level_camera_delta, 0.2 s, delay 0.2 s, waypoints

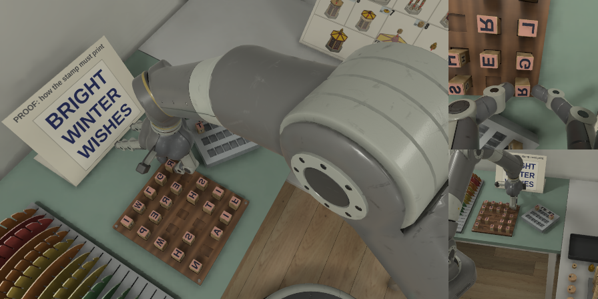R -100 715 364, -6 100 3, -87 -7 49, 24, tips 0 -25 176, 30 125 157, 0 23 178, -30 125 157. Camera 749, 4 87 49, 100 -5 0

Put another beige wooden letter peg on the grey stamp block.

R500500500500500500493t500505499i500500500m500494498r500499501
